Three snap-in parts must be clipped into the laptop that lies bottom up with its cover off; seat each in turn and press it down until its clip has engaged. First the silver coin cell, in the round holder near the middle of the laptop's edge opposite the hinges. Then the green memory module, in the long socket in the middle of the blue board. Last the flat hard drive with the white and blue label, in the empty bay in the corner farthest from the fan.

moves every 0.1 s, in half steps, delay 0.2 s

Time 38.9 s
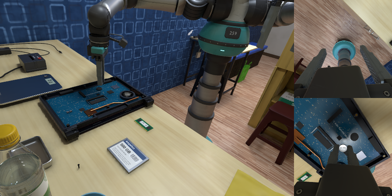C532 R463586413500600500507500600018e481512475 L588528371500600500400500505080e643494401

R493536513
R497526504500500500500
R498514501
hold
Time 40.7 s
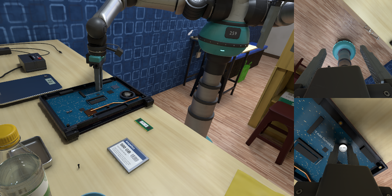C532 R459596419500600500511500599018e481511478 L588528371500600500400500505080e643494401

hold
hold
R500500500500500500514
R500500500500500500509
hold
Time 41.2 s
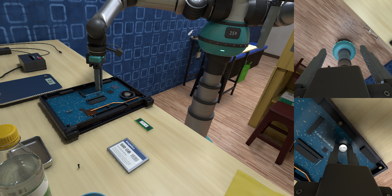C532 R459596419500600500511500599018e481511478 L588528371500600500400500505080e643494401

hold
R500496500
R500488500
R500484500
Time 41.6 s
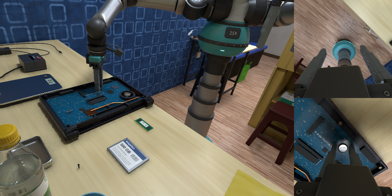C532 R459596419500600500511500599027e481511478 L588528371500600500400500505080e643494401

hold
hold
hold
R500500500500500500473
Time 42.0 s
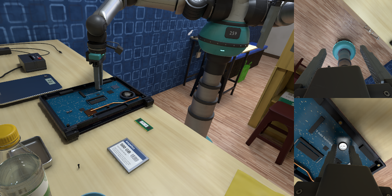C532 R460594419500600500511500599027e481510479 L588528371500600500400500505080e643494401

R501502497
R501506497
R500510500
R501512502
R500512500
